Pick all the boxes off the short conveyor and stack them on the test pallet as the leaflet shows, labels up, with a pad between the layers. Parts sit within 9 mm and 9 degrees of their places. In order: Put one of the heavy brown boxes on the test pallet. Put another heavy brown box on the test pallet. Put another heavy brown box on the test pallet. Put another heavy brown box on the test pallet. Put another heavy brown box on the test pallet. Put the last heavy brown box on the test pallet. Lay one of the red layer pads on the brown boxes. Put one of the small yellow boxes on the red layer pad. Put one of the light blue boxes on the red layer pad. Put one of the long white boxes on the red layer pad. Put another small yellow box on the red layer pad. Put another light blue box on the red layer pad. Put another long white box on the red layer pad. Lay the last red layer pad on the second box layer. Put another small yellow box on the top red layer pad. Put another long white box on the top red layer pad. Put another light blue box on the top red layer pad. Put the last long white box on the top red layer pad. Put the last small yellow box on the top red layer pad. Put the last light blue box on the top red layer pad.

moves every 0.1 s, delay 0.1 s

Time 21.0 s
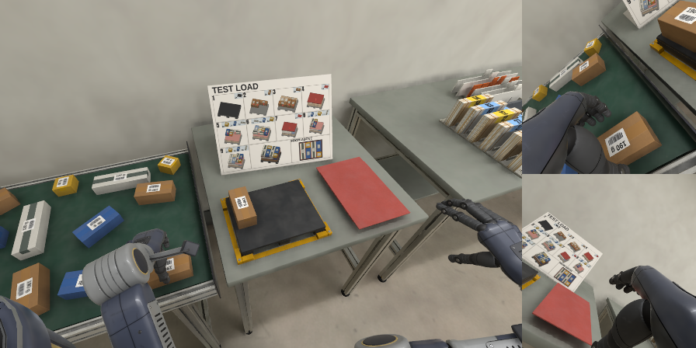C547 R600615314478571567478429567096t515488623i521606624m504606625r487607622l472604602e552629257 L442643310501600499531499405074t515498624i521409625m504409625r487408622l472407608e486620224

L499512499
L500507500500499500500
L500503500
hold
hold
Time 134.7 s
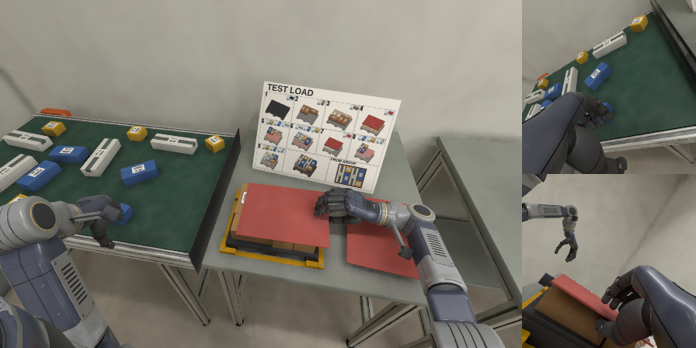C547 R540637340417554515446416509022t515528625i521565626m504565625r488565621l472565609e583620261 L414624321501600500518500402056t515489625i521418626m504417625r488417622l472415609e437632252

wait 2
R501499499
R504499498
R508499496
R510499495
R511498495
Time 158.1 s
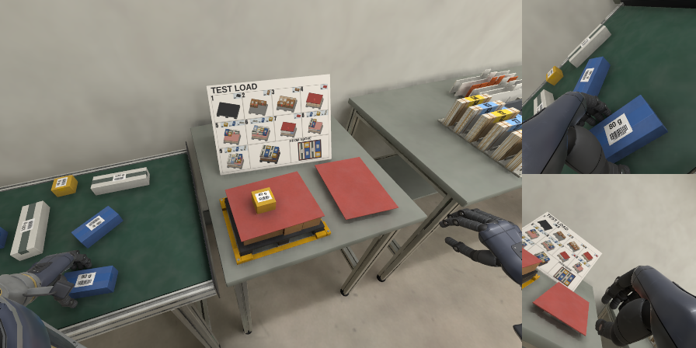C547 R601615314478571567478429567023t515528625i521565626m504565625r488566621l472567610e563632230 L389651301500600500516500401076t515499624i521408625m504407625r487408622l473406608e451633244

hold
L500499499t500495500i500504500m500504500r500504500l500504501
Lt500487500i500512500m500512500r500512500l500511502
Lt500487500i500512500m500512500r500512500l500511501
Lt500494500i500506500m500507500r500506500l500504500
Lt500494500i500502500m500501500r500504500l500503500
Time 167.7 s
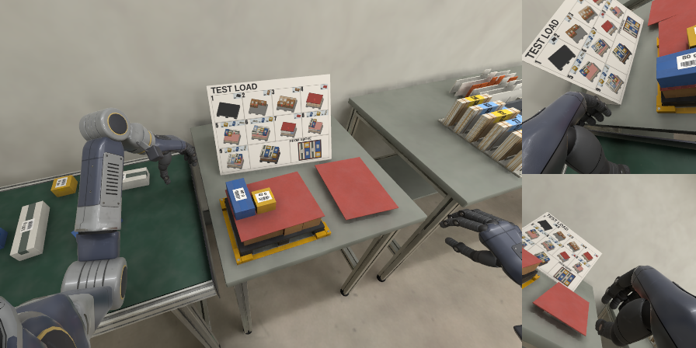C547 R601615314478571567478429567023t515528625i521565626m504565625r488566621l472567610e562632229 L438622369500600499445499416076t515499624i521408625m504408625r487408622l473407608e423615287

L460501511501483500500
L460501511501483500500
L460501512500483500500
L460500511500482501500
L461500511500482501500
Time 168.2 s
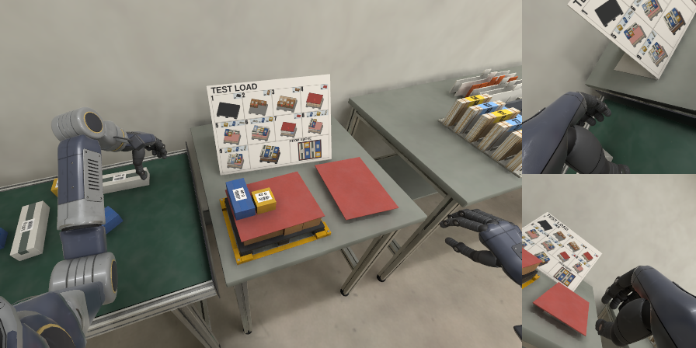C547 R601615314478571567478429567023t515528625i521565626m504565625r488566621l472567610e563632229 L418623375501600499472499404076t515499624i521408625m504408625r487408622l473407608e420613287

L461501512501483501500
L461502511501483501500
L461502510500483500500
L460502510500483500500
L460504510501483501500
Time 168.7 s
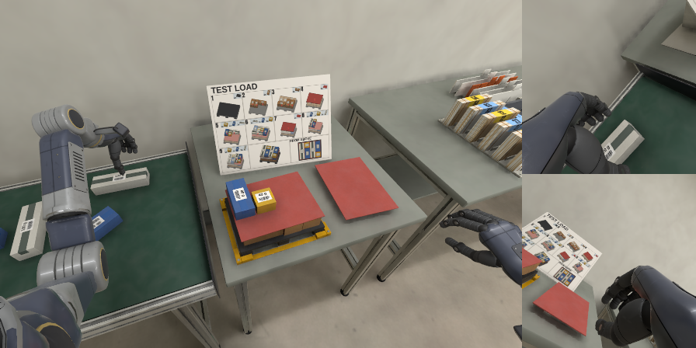C547 R601615314478571567478429567023t515528625i521565626m504565625r488566621l472567610e563632229 L397624382501600499504499400076t515499624i521408625m504408625r487408622l473407608e416608290

L464514510501484501500
L470524508500487501500
L483532505500492501500
L495535501e502507494
L501535499
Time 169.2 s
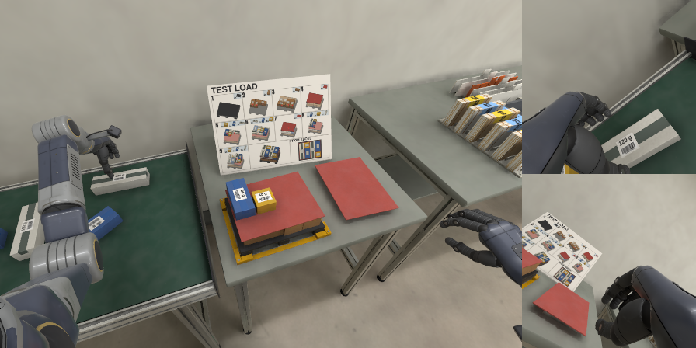C547 R601615314478571567478429567023t515528625i521565626m504565625r488566621l472567610e563632229 L382636387501600499527499404076t515499624i521408625m504408625r487408622l473407608e414605292

L502530498
L502523498
L502517498
L501511499
L501507499
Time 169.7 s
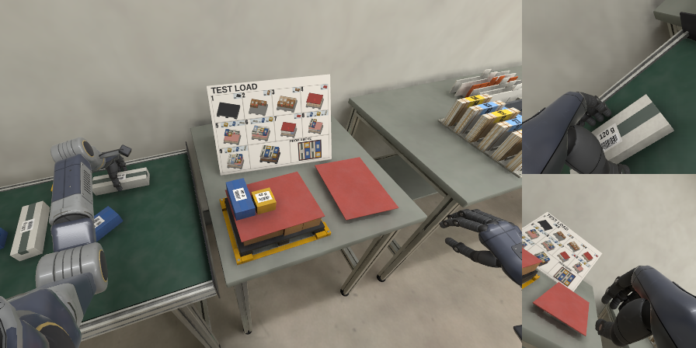C547 R601616314478571567478429567023t515528625i521565626m504565625r488566621l472567610e563632229 L382650386500600499527499404076t515499624i521408625m504408625r487408622l473407608e416609290

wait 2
L500499499
hold
Lt500496500i500505500m500504500r500504500l500504501
Lt500488500i500513500m500512500r500512500l500512501
Lt500488500i500513500m500512500l500512501
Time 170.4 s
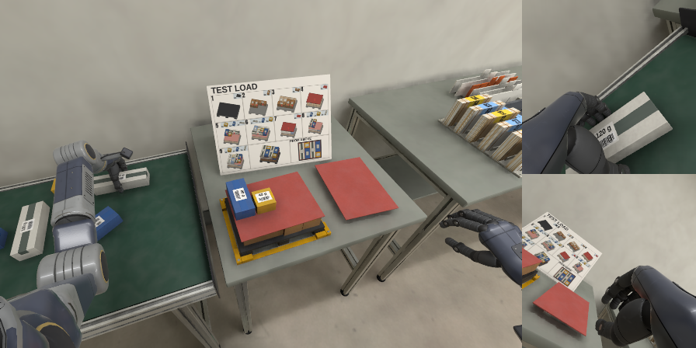C547 R601616314478571567478429567023t515528625i521565626m504565625r488566621l472567610e563632229 L382651386500600499527499404074t515498624i521409625m504408625r487408622l473408608e416609289

Lt500489500i500505500m500510500r500506500
Lt500497500r500505500
Lt500502500i500501500m501500500r500505500l500502500
Lt501492499i500506499m500502499r500506500l500503500
Lt501481497i499511499m500505499r501502500
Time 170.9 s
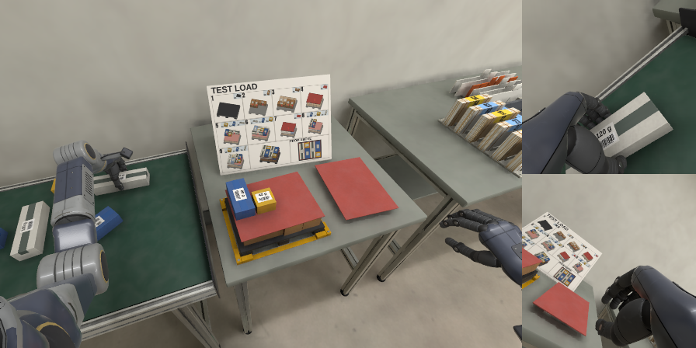C547 R601615314478571567478429567023t515528625i521565626m504565625r488566621l472567610e563632229 L382651386500600499527499404053t515488625i521420625m504420625r487421622l473421609e416609289

Lt502474495i499513498m500507499r501504499
Lt501476496m500506499
Li500514498m500508499l500501500
Lt500481497i500512499m500507499
Lt500484498i500510499m501506499r500503500
Lt499487498i500508499m501504499
Lt499489499i500507500r500502500
Lt499491499i500506500m500503500
L501498499t499491499
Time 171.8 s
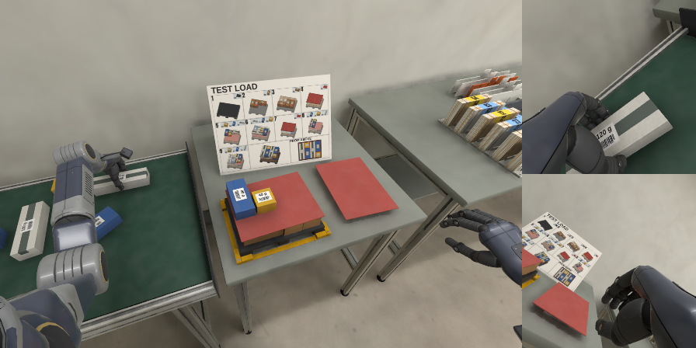C547 R601615314478571567478429567023t515528625i521565626m504565625r488566621l472567610e563632229 L382651386500600499527499404049t516486624i521422626m504422625r487423622l472423609e416609289

Lt499492499i500505499
Lm500502499
Lt499493499i500504499
hold
L500496499t499489499i500505500
L499492498t499486499i500506500m500503500
L499484498t500485498i500507499
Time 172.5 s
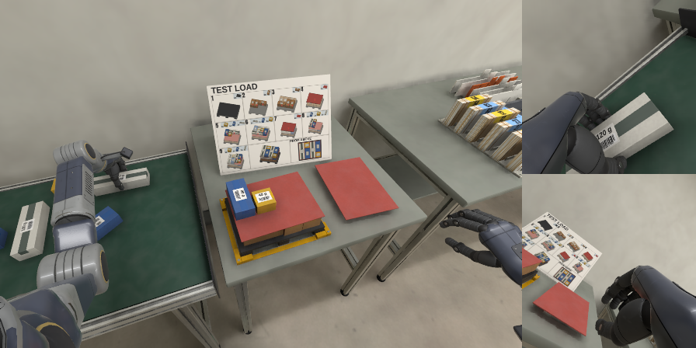C547 R601615314478571567478429567023t515528625i521565626m504565625r488566621l472567610e563632229 L382651386500600499527499404050t515487624i521422625m504422625r487423622l472423609e416609289

L499476499m500504499
L501466499t500488499i500506499
L504458498500499500500t499490499m500503499
L513458494i500505499
L527463489t499490499
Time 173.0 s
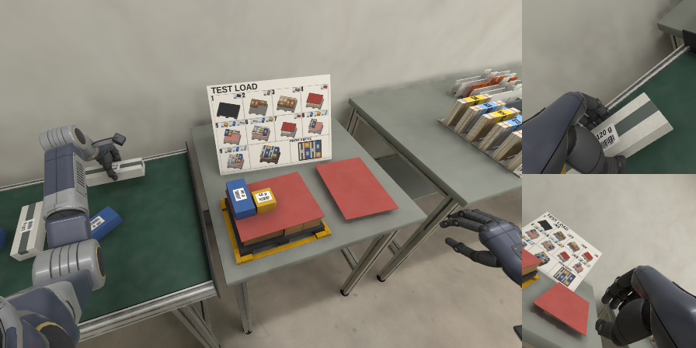C547 R601615314478571567478429567023t515528625i521565626m504565625r488566621l472567610e563632229 L383637386500600500527500404049t515487624i521422625m504422625r487423622l472423609e415607291

L539473483
L544482480t500489499i500506500
L545488479500499499500t500488499e512516490
L546488479t500487499
L548488478t500488499
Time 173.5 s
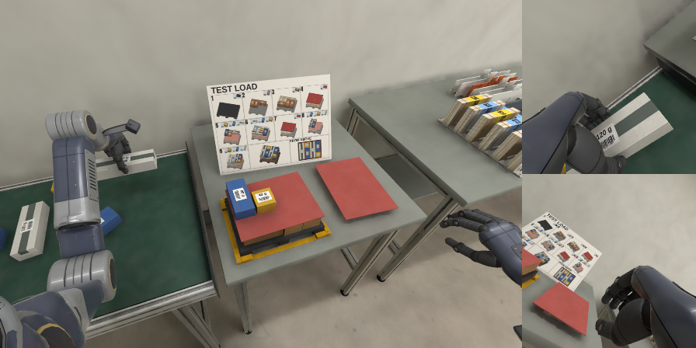C547 R601615314478571567478429567023t515528625i521565626m504565625r488566621l472567610e563632229 L402623378500600500528500404049t515487624i521422625m504422625r487423622l472423609e420613287

L548488479499499500500t500489499
L548489482t500490499
L548491486i500505499
L549494489
L550496492t499491499
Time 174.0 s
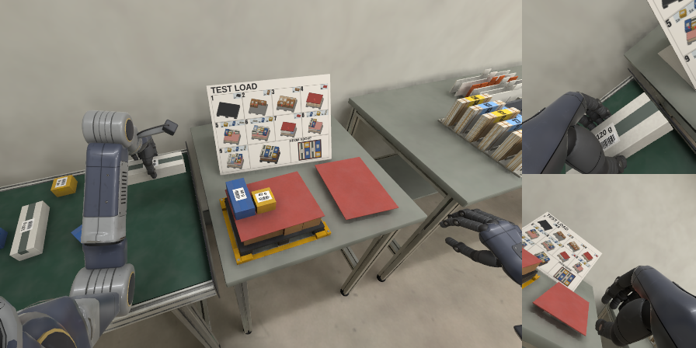C547 R601615314478571567478429567023t515528625i521565626m504565625r488566621l472567610e563632229 L430617367500600500530500405049t515487625i521422625m504422625r487423622l472423609e429618285

L551497496t499490499e513498508
L552498499t499489499
L551498502i500506500
L551499503
L551499503t500489499
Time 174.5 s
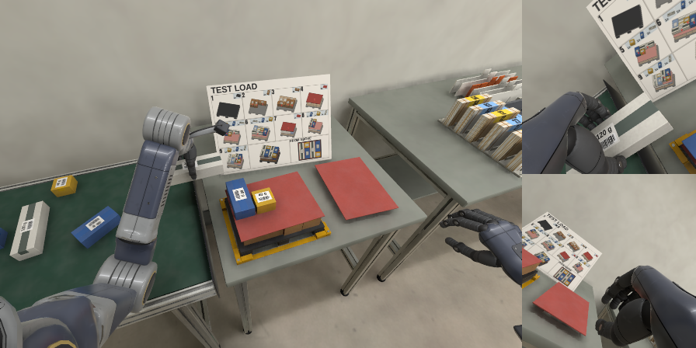C547 R601615314478571567478429567023t515528625i521565626m504565625r488566621l472567610e562632229 L458616367500600500530500405049t515487625i521422626m504422625r487423622l472423609e438616291

L552500502
L551500503
L550500504t500490499i500505499
L549499504t500491499
L548499504i500504499m501502500r500501500e523485514
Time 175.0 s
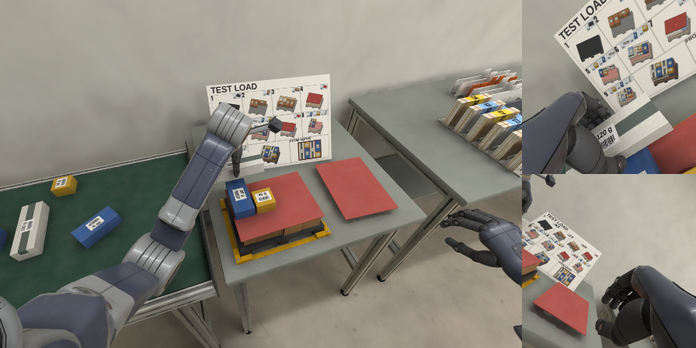C547 R601615314478571567478429567023t515528625i521565626m504565625r488566621l472567610e562632229 L486617369500600499530499405049t515487625i521423626m504422625r487423622l472423609e452611298

L546499505
L544499505t500489499i500505500
L539504503t500488499m500503500
L529512501i500506499m500503499
L517517500t500489499
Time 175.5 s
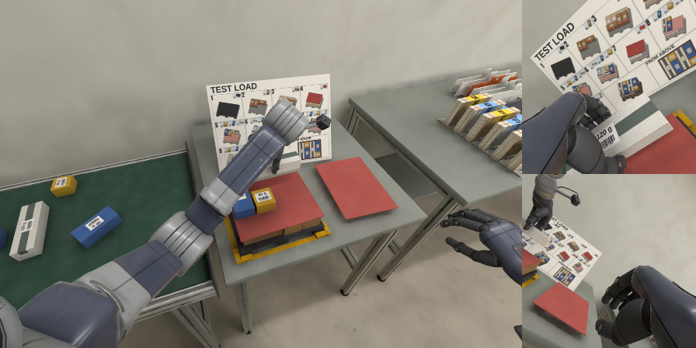C547 R601615314478571567478429567023t515528625i521565626m504565625r488566621l472567610e562632229 L509618371500600499530499405049t515486625i521422626m505422626r487422622l473423609e464604302

L506518499t500490499
L500515498t500491499i500505500
L498510498t500489499
L499505499i500506500r500502500
L499501499
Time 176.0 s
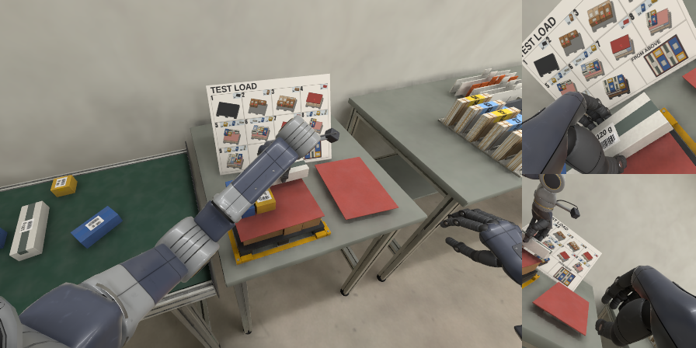C547 R601615314478571567478429567023t515528625i521565626m504565625r488566621l472567610e562632229 L513626371500600500530500404049t515487625i522422626m504422625r487422622l473423609e464606300

hold
hold
Lt500491499i499505499
hold
L498499499
L497499499
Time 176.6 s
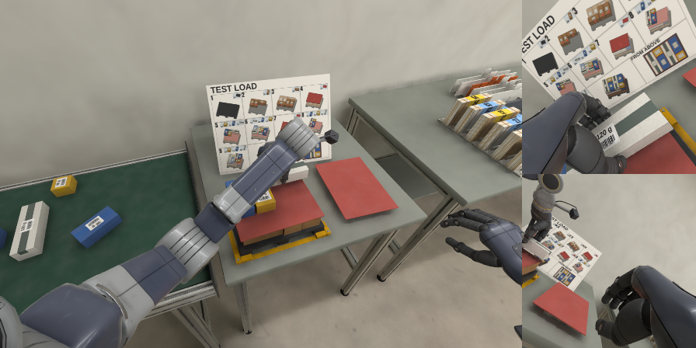C547 R601615314478571567478429567023t515528625i521565626m504565625r488566621l472567610e562632229 L513626371500600500530500404049t515487624i521422625m504422625r487423622l473423609e464606300

Lt501489499
Li500506499
hold
Lt500488499r500502499
L498501498
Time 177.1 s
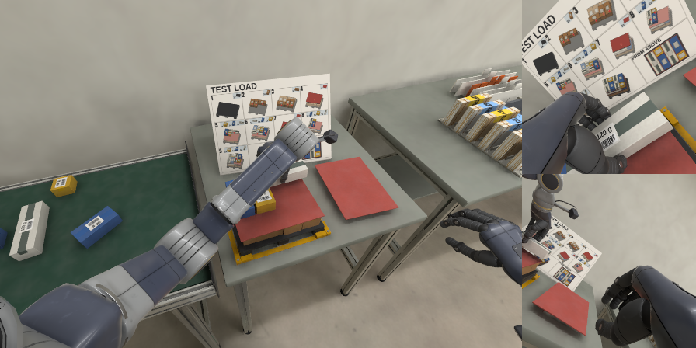C547 R601615314478571567478429567023t515528625i521565626m504565625r488566621l472567610e562632229 L512626371500600500530500404049t516487625i521423625m504422625r487423622l473423609e464607300

L496504494
L495507492r500501500
L496508493
L498507496
L498505498
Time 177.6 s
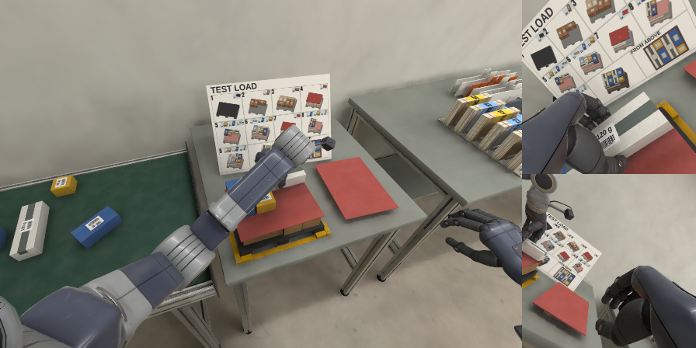C547 R601615314478571567478429567023t515528625i521565626m504565625r488566621l472567610e562632229 L511630369500600500530500404049t516486625i521422625m504422625r487423622l473423609e462610297

L499502500
L499500500
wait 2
L499500499t500495500i500503500m500501500r500501500
Lt499500500i500500501m500501500r500500501
Lt500501500i500498500m500498500r500498500l500498500
Lt500502500i500497500m500497500r500497500l500497500
Lt500503500i500496500m500496500r500496499l500495500
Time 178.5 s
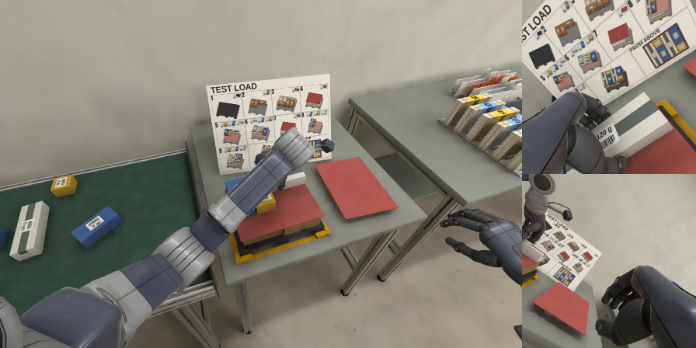C547 R601615314478571567478429567023t515528625i521565626m504565625r488566621l472567610e562632229 L511631369500600500530500404052t515488625i521421626m504421625r487422622l473422609e462610297

Lt500508500i500492500m500492500r500491500l500490500
Lt500506500m500493500r500491500l500489499
Ll500493499
Li500498500m500498500
hold
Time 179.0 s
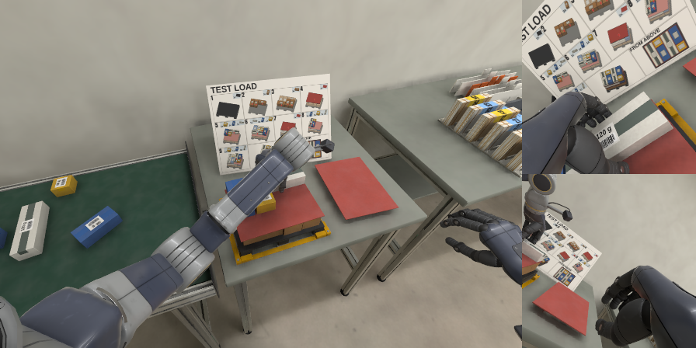C547 R601615314478571567478429567023t515528625i521565626m504565625r488566621l472567610e562632229 L511631369500600500530500404068t515495625i521412626m504412625r487411622l472410609e462610297

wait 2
L499495499t500504500i500496500m500495500r500496500l500496499
L498489499
L497480499
L493474499
L479477498
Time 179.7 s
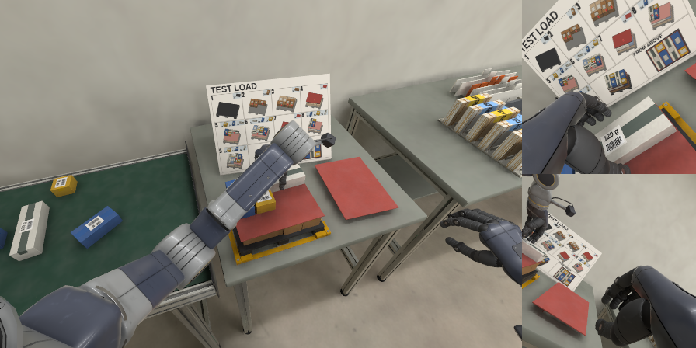C547 R601615314478571567478429567023t515528625i521565626m504565625r488566621l472567610e562632229 L510625369500600500530500404076t515499625i521408626m504408625r487407622l472406607e462609298

L463484496500500501500e479503501
L452492495
L448498495499499501500
L446501496499499501500
L446501496
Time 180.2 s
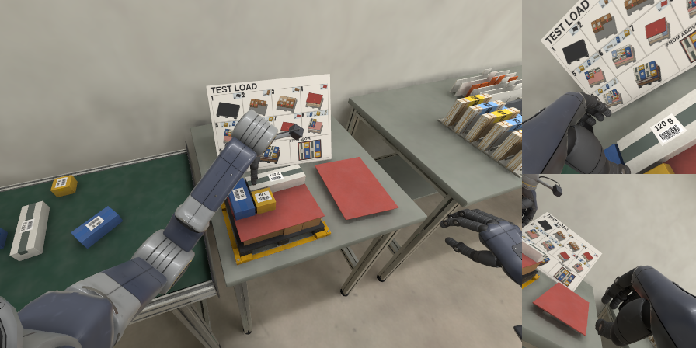C547 R601615314478571567478429567023t515528625i521565626m504565625r488566621l472567610e562632229 L488620367499600499530500405076t515499625i521408626m504407625r487407622l472406607e452612297

L446500496499500501500
L447500497499500502500
L447501498500499502500
L448501498e479505488
L448502501500500501500
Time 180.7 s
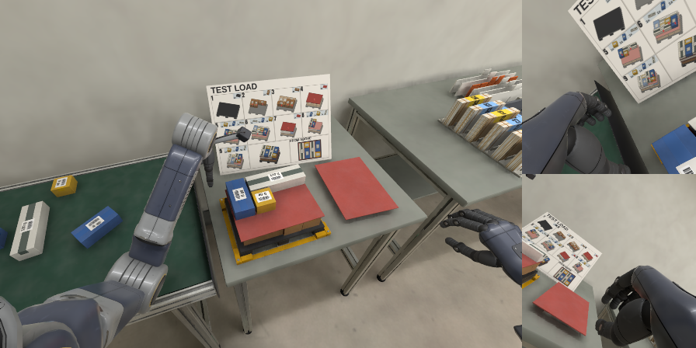C547 R601615314478571567478429567023t515528625i521565626m504565625r488566621l472567610e562632229 L459620366497600499531500405076t515499625i521408626m504407625r487407622l472406607e440618289

L449504504499500502500
L450506509499499502500
L452506513
L451506515500499501500
L451508517500499502500
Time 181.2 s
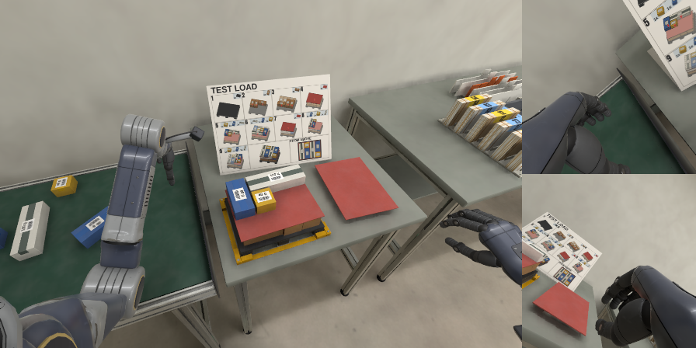C547 R601616314478571567478429567023t515528625i521565626m504565625r488566621l472567610e562632229 L432623371495600497532499405076t515499625i521408626m504407625r487407622l472406607e430619285

L451509517
L451509517500500502500e483490504
L451508517
L453508518
L453508518500499502500
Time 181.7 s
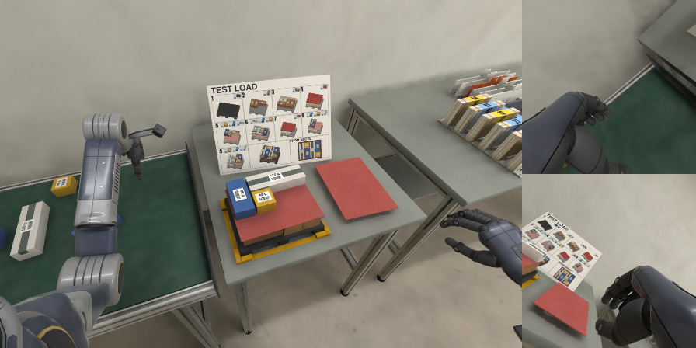C547 R601615314478571567478429567023t515528625i521565626m504565625r488566621l472567610e563632229 L403629382492600496532499405076t515499625i521408626m504407625r487407622l472406607e421612289

L453508518
L458507516
L464507515501500502500
L471505512
L477503509
